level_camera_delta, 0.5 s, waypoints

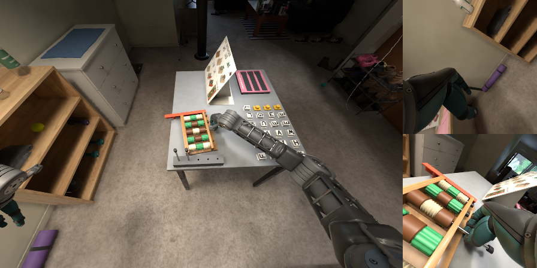R 76 659 467, -4 100 -1, -24 0 97, 3, tips 15 37 125, 24 56 125, 7 54 125, -11 43 55. L -604 511 -9, 2 87 -49, 100 2 7, 21, tips 15 -21 124, 15 -72 125, 7 -44 74, -10 -41 66. Base. Head -20 57. Camera 695, 0 84 54, 100 0 0

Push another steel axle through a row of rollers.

R493500499500500500497t500508498i500498500m499494497r500500500 L500500500500500500499t500500500i500500500m500500500r500500500 E500500
